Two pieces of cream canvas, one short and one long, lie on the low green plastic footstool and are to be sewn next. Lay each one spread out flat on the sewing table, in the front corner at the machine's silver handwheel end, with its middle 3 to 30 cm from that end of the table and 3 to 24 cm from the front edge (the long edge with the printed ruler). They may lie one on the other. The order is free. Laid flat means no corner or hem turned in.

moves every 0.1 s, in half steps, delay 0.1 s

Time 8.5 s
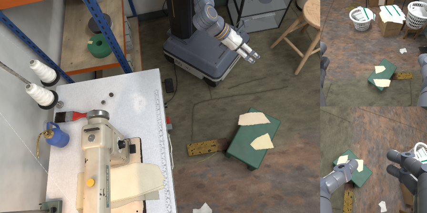C566 R560693378572566479520451415039t500470645i512526646m488526646e516650416 L641647423501553415400497498126t500575645i512426647m488426647e627620494

R511550504479470508500
R511550504478470507500
R511550504478470507500
R509552506478470507500
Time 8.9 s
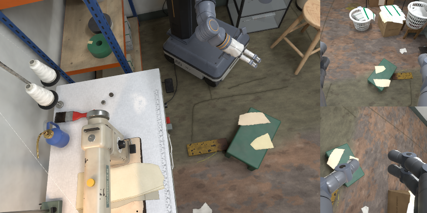C566 R562705379573567484540440431041t500470645i512528646m488528646e517659413 L641647423501553415400497498126t500575645i512426647m488426647e627620494

R510552503479470505500
R510550503478470504500
R511550504476470505500
R511552504476470505500
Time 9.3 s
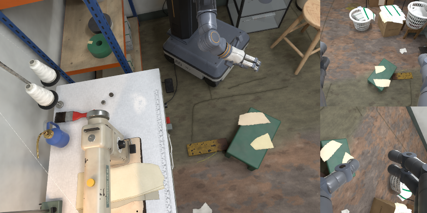C566 R565716379574567490556431453041t500470645i512528646m488528646e519669410 L641647423501553415400497498126t500575645i512426647m488426647e627620494

R510552503478470504500
R510550503478470504500
R510548503478470504500
R510546503480472503500
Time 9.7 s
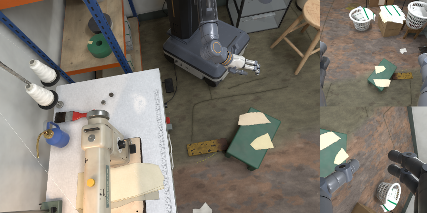C566 R567728380573568495566427479041t500470645i512528646m488528646e521678407 L641647423501553415400497498126t500575645i512426647m488426647e627620494

R510542503481476501500
R508536501484478502500
R504522502488486501500
R501508502496494501500
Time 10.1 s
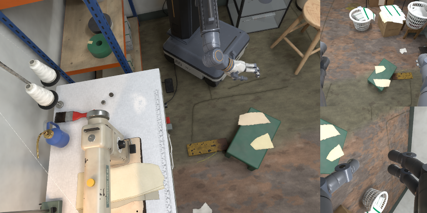C566 R568736380573568499568427498041t500470645i512528646m488528646e522685404 L641647423501553415400497498126t500575645i512426647m488426647e627620494

hold
hold
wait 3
R500494503
hold
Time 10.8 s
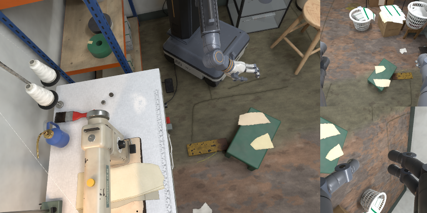C566 R568736380573568499568427499041t500470645i512528646m488528646e522685404 L641647423501553415400497498126t500575645i512426647m488426647e627620494

hold
hold
R498500501 L500500500
R500506503e500510500 L501506502e500508497
R500516503e501520502 L500516503e500518500
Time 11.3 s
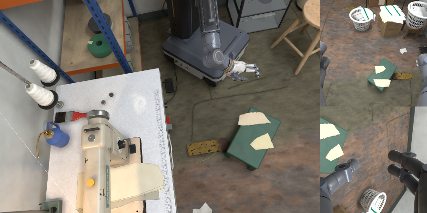C566 R568737380573568499568427499041t500470645i512528646m488528646e522685404 L641648423501553415400497498126t500575645i512426647m488426647e627621494

R501526502e500528500 L500526503e498528501
R500534500e500536500 L498534501e498536501
R500542500e500544500 L498542501e500544500
R498540501e500542500 L500540503e500542500
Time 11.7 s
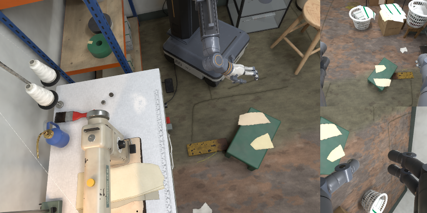C566 R568745380573568499568427499041t500470645i512528646m488528646e522693404 L641656423501553415400497498126t500575645i512426647m488426647e627629494

R498536501e498538501 L500536503e500540500
R498530501e500534500 L501532502e500534500
R501534502e501538502 L501536502e500540500
R501538502e501542502 L500540503e500542500
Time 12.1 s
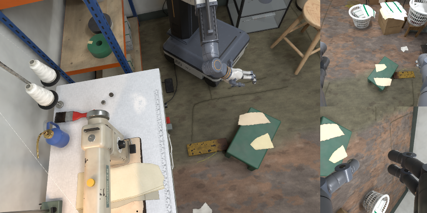C566 R568753380573568499568427499041t500470645i512528646m488528646e522702404 L641664423501553415400497498126t500575645i512426647m488426647e627637494

R501534502e500536500 L500532503e500536500
R498530501e500534500 L498530501e500534500
R498536501e500538500 L498536501e500540500
R500540500e500542500 L500540503e500544500
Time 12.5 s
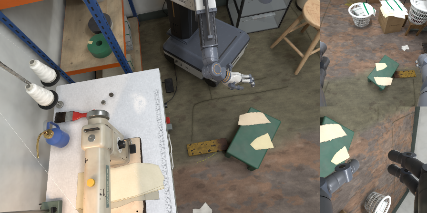C566 R568762380573568499568427499041t500470645i512528646m488528646e522710404 L641673423501553415400497498126t500575645i512426647m488426647e627646494

R501536502e500538500 L501536502e500538500
R501532502e501536502 L501534502e500536500
R498532501e500536500 L500534503e500538500
R498538501e500540500 L500538503e501542502
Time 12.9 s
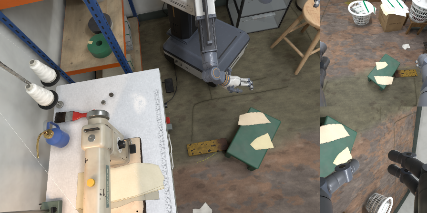C566 R568770380573568499568427499041t500470645i512528646m488528646e522718404 L641681423501553415400497498126t500575645i512426647m488426647e627654494

R498538501e500542500 L498538501e500540500
R501542502e500544500 L500540500e500544500
R501542502e500544500 L500542503e500544500
R500534500e500536500 L500534503e500538503
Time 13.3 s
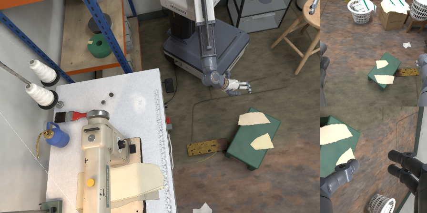C566 R568780380573568499568427499041t500470645i512528646m488528646e522728404 L641690423501553415400497498126t500575645i512426647m488426647e627663494

R498532501e500536500 L500532503e500536500
R498538501e498540501 L500538500e500542500
R501542502e500544500 L500542500e500544500
R500542500e500544500 L500542503e498546501
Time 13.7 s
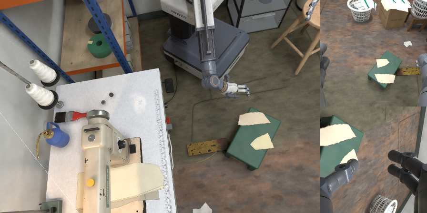C566 R568788380573568499568427499041t500470645i512528646m488528646e522736404 L641699423501553415400497498126t500575645i512426647m488426647e627672494

R500540500e500544500 L500542503e498544501
R498538501e500542500 L500540503e500542500
R500534503e500538503 L500534500e500538500
R501526502e501530502 L500524500e500530500
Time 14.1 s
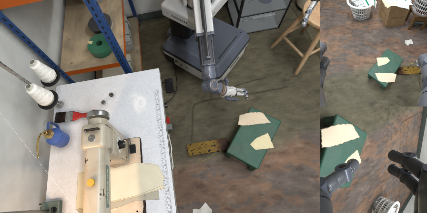C566 R568797380573568499568427499041t500470645i512528646m488528646e522745404 L641708423501553415400497498126t500575645i512426647m488426647e627681494

R501516502 L500516503
R498506501 L500506503
R498500501
hold
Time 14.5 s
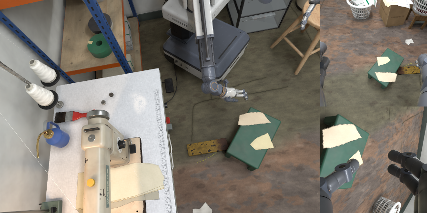C566 R568799380573568499568427499041t500470645i512528646m488528646e522748404 L641710423501553415400497498126t500575645i512426647m488426647e627684494

hold
hold
R501502502 L500502503
R501510502e500512500 L500510503e500514500
R500518500e500522500 L498518501e500522500
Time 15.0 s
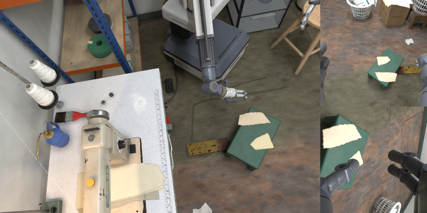C566 R569801380573568499568427499041t500470645i512528646m488528646e522749404 L641711423501553415400497498126t500575645i512426647m488426647e627685494

R500526500e500530500 L500526500e500530500
R498534501e498536501 L500534500e500536500
R498542501e500544500 L500544503e500544500
R500544500e500546500 L500544503e498546501
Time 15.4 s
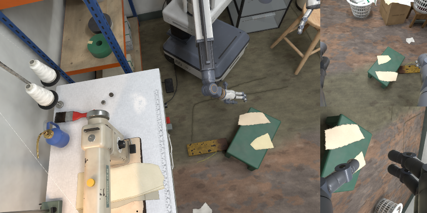C566 R568808380573568499568427499041t500470645i512528646m488528646e522757404 L641719423501553415400497498126t500575645i512426647m488426647e627692494

R500546500e500548500 L501546502e500548500
R501542502e500544500 L501542502e500544500
R500538500e501542502 L498538501e500542500
R500534500e500538500 L498536501e500538500
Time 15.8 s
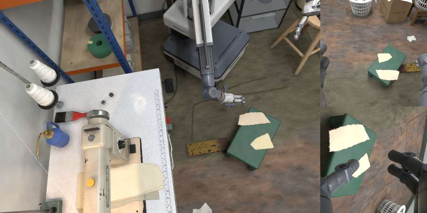C566 R568819380573568499568427499041t500470645i512528646m488528646e522767404 L641729423501553415400497498126t500575645i512426647m488426647e627702494

R498532501e498536501 L498534501e500536500
R498534501e500536503 L501534502e501538502
R500532500e500534500 L501530502e500534500
R501532502e501534502 L501532502e501536502
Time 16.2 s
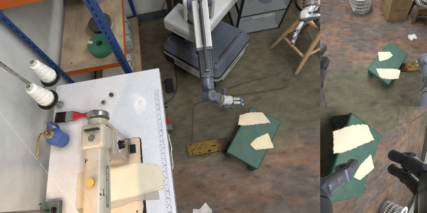C566 R568826380573568499568427499041t500470645i512528646m488528646e522774404 L641737423501553415400497498126t500575645i512426647m488426647e627710494

R501532502e501536502 L498534501e500538500
R500538500e500540500 L498538501e500542500
R500534500e500538500 L498534501e500538500
R498536501e498540501 L501536502e500540500
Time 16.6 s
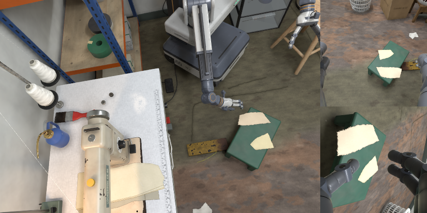C566 R568834380573568499568427499041t500470645i512528646m488528646e522782404 L641745423501553415400497498126t500575645i512426647m488426647e627718494

R498542501e500546500 L501544502e500546500
R500544500e500546500 L501544502e500546500
R500538500e500540500 L498538501e497542500
R501536502e501540502 L498536501e500540500
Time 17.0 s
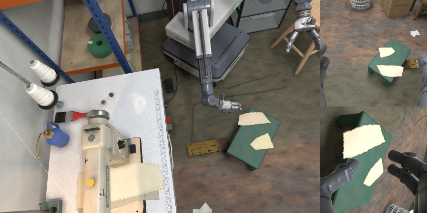C566 R568844380573568499568427499041t500470645i512528646m488528646e522792404 L641755423501553415400497498126t500575645i512426647m488426647e627728494

R501540502e501542502 L498540501e501544502
R500540500e500542500 L501540502e500542500
R500534500e500536500 L501534502e500538500
R498532501e498536501 L501532502e500536500
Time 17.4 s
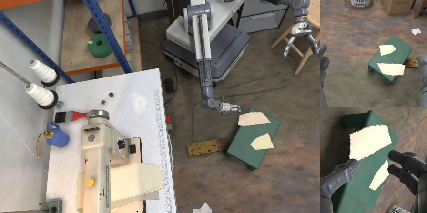C566 R568853380573568499568427499041t500470645i512528646m488528646e522801404 L641763423501553415400497498126t500575645i512426647m488426647e627736494

R498538501e498540501 L498538501e500542500
R500536500e500538500 L498536501e497540500
R500530500e500534500 L498530501e500534500
R500524500e501528502 L501524502e501530502
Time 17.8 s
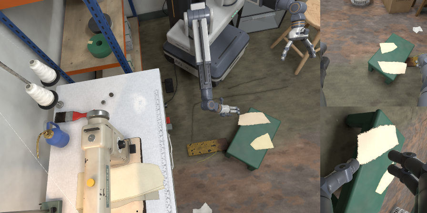C566 R568860380573568499568427499041t500470645i512528646m488528646e522809404 L641771423501553415400497498126t500575645i512426647m488426647e627744494

R500516500e501520502 L501516502e501522502
L500508500
R501500502
hold
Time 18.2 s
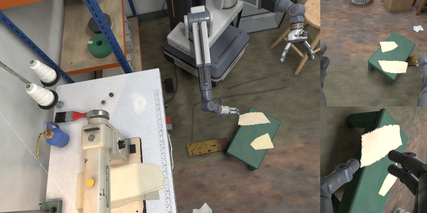C566 R568863380573568499568427499041t500470645i512528646m488528646e522811404 L641774423501553415400497498126t500575645i512426647m488426647e627747494

hold
L500498503
hold
R494508499500502500500
R488520497500506500500
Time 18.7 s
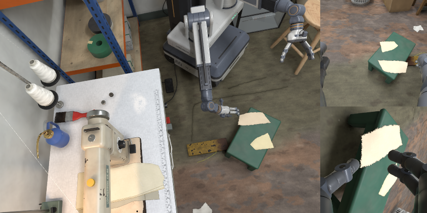C566 R568864380573568499568427498041t500470645i512528646m488528646e522812404 L641774423501553415400497498126t500575645i512426647m488426647e627747494

R490532497
R499540498500504500500
R509538498
R519528499
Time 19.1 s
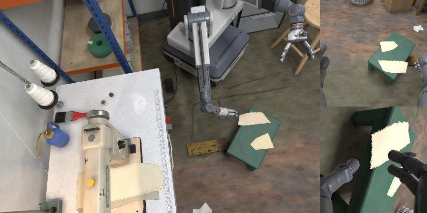C566 R568872380573568496568427496041t500470645i512528646m488528646e522819404 L641774423501553415400497498126t500575645i512426647m488426647e627747494

R530516500
R536504498t500501500i500499500m500499500
R533498498t500505500i500495500m500495500
R527496500
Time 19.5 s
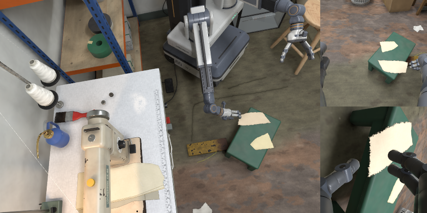C566 R574874379573568497568427496038t500472645i512527646m488527646e527821404 L641774423501553415400497498126t500575645i512426647m488426647e627747494

R517496500t500505500i500495500m500495500
R507496500t500505500i500495500m500495500
Rt500505500i500495500m500495500
Rt500505500i500495500m500495500
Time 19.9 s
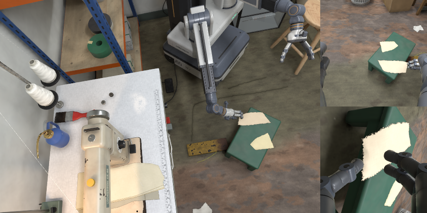C566 R577874379573568496568427496026t500478645i512521646m488521646e529821404 L641774423501553415400497498126t500575645i512426647m488426647e627747494

R500496500t500505500i500495500m500495500
Rt500504500i500495500m500495500
R500494500t500504500i500495500m500495500
Rt500504500i500495500m500495500
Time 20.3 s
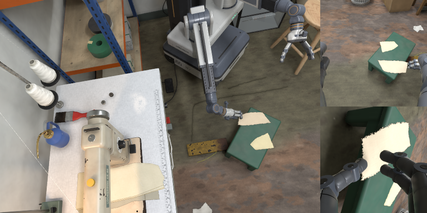C566 R577874379573568496568427496015t500483645i512516647m488516647e529820404 L641774423501553415400497498126t500575645i512426647m488426647e627747494

R498494501t500504500i500495500m500495500
R498494501t500504500i500495500m500495500
R500494500t500504500i500495500m500495500
R500494500t500504500i500495500m500495500
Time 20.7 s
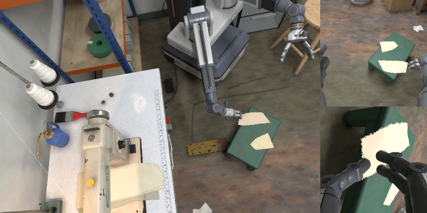C566 R577873379573568496568427496005t500488645i512510647m488510647e529820404 L641774423501553415400497498126t500575645i512426647m488426647e627747494

R500492500t500504500i500495500m500495500
R500492500t500504500i500495500m500495500
R498484501t500504500
R496472501499502498500t500503499i500497499m500497499
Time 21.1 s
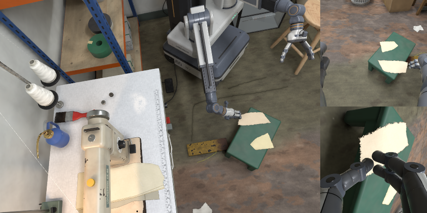C566 R577871379573568496568427496000t500493645i512505647m488505647e529818404 L641774423501553415400497498126t500575645i512426647m488426647e627747494

R494458499499506498500t500506497i500495497m500495497
R494446499499506498500t500510495i500492496m500492496
R492430499499508498500t500509496
R489418498499510498500t500502500i500498500m500498500
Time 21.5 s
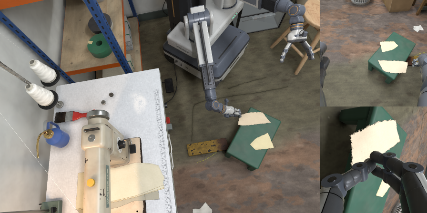C566 R575860379573567492567426493000t500495644i512503645m488503645e528809407 L641774423501553415400497498126t500575645i512426647m488426647e627747494

R488410501500510497500t500501500i500499500m500499500
R489404498500510497500
R488402497500512497500
R487402500499512496500
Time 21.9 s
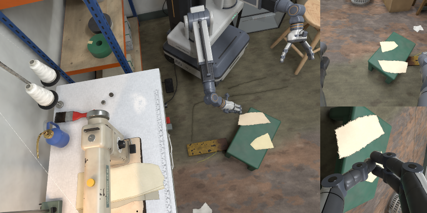C566 R573840378573566486565425488000t500494645i512503646m488503646e525793411 L641774423501553415400497498126t500575645i512426647m488426647e627747494

R487402500498512497500
R489406498499510498500
R490416500500508497500
R492428499500508497500
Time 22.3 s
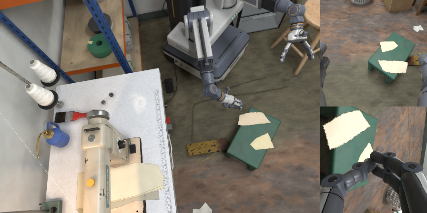C566 R570820378573565480563424483000t500494645i512503646m488503646e523778415 L641774423501553415400497498126t500575645i512426647m488426647e627747494

R494452499499506498500
R497480500
hold
R500498500
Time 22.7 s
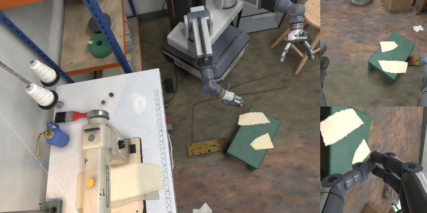C566 R569814377573565478562424482000t500494645i512503646m488503646e523773416 L641774423501553415400497498126t500575645i512426647m488426647e627747494

hold
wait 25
R500524503500496500500t500501499
R500552503500492500500t500495500i500505500m500505500
R500570503501488502500t500484501i500516501m500516501
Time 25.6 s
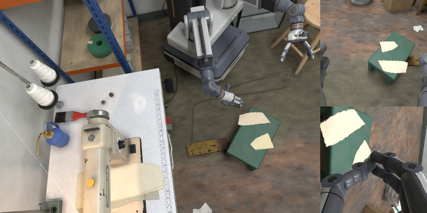C566 R569820378574564480562424484000t500494645i512504646m488504646e522778415 L641774423501553415400497498126t500575645i512426647m488426647e627747494

R498578504500486503500t500481501i500524501m500524501
R496584505500486503500t500480500i500521500m500521500
R496586505501486504500t500488500
R498586504501486504500
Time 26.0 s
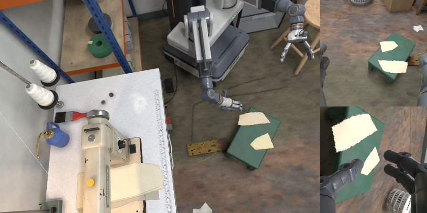C566 R569839379574566488565425490037t500472645i512526647m488526647e522792410 L641774423501553415400497498126t500575645i512426647m488426647e627747494

R500584503500486503500i500503500m500503500
R498580504500488503500
R498574504502488503500
R498560504502490503500
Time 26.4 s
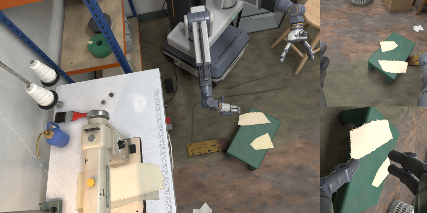C566 R568857380574567496567426496041t500470646i512529646m488529646e522807406 L641774423501553415400497498126t500575645i512426647m488426647e627747494

R500546503500492503500
R500524503
hold
hold
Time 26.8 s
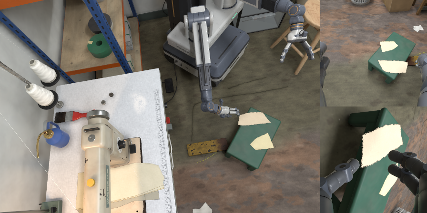C566 R568864380573568498568427499041t500470646i512529646m488529646e522812404 L641774423501553415400497498126t500575645i512426647m488426647e627747494

hold
hold
R503516498
R505536494
R507550490
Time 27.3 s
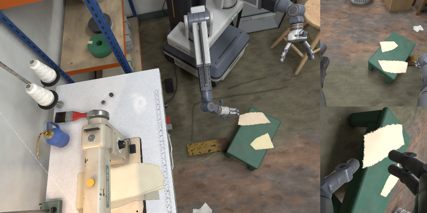C566 R569868379573568498568427499041t500470646i512529646m488529646e523815403 L641774423501553415400497498126t500575645i512426647m488426647e627747494

R510556490
R520552490
R531542492
R541526495
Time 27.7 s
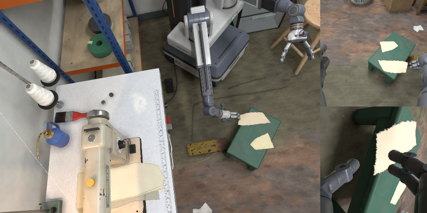C566 R573879377573568499568427499041t500470646i512529646m488529646e526825400 L641774423501553415400497498126t500575645i512426647m488426647e627747494

R546512498t500505500i500496500m500496500
R542502499i500495500m500495500
R530498500t500506500
R517496500t500506500i500495500m500495500
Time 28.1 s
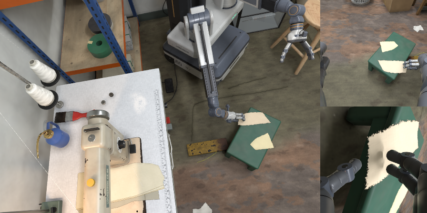C566 R582881377573568499568427499033t500475646i512525646m488525646e534827400 L641774423501553415400497498126t500575645i512426647m488426647e627747494

Rt500505500i500495500m500495500
R500494500t500506500
Rt500505500i500495500m500495500
Rt500505500i500495500m500495500
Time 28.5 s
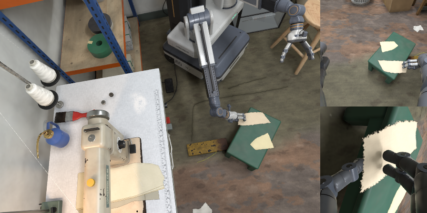C566 R582881377573568498568427499021t500482646i512520646m488520646e534827400 L641774423501553415400497498126t500575645i512426647m488426647e627747494

R500496500t500505500
R500494500t500505500i500495500m500495500
Rt500505500i500495500m500495500
R500494500t500505500i500495500m500495500
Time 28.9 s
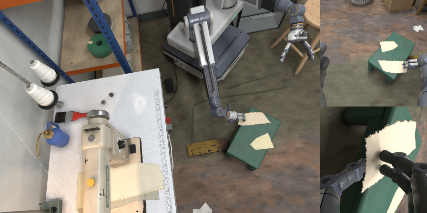C566 R582880377573568498568427499010t500487646i512514646m488514646e534826400 L641774423501553415400497498126t500575645i512426647m488426647e627747494

R500494500t500505500i500495500m500495500
R498492501t500505500i500495500m500495500
R498492501t500505500i500495500m500495500
R500492500t500505500i500495500m500495500
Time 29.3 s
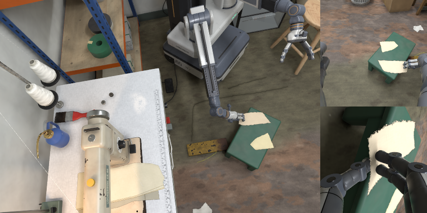C566 R582879377573568498568427499000t500493646i512509647m488509647e534825400 L641774423501553415400497498126t500575645i512426647m488426647e627747494

R500492500t500506500i500494500m500495500
R498480501500502500500i500493499m500493499
R497468500499504498500t500502499i500492499m500492499
R494454499499506498500t500502498i500496498m500491498
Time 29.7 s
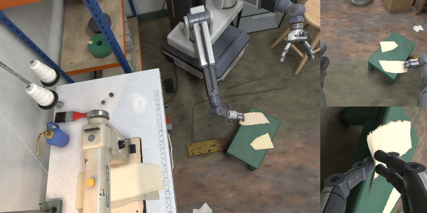C566 R582876377573568497568427498000t500493648i512508649m488508649e534823401 L641774423501553415400497498126t500575645i512426647m488426647e627747494

R492440499500506497500t500510496i500492497m500493497
R490426500500508497500t500515493i500490495m500491495
R489416498500510497500t500518492i500488494m500489494
R489408498499510498500
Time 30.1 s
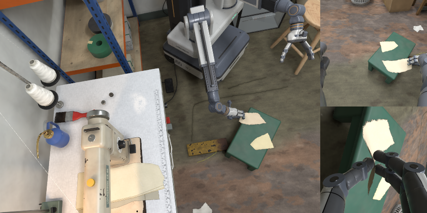C566 R580861376574567493567426493000t500494647i512507648m488507648e531810404 L641774423501553415400497498126t500575645i512426647m488426647e627747494

R489402498499512498500m500489495
R489400498500512497500i500488495
R486402498500510497500
R488404497499510496500
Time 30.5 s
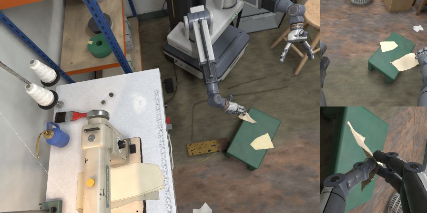C566 R577840376574566486565425488000t500495647i512507648m488507648e529793408 L641774423501553415400497498126t500575645i512426647m488426647e627747494

R489408498499512496500
R490418500499510498500
R492434499499508498500
R496462498
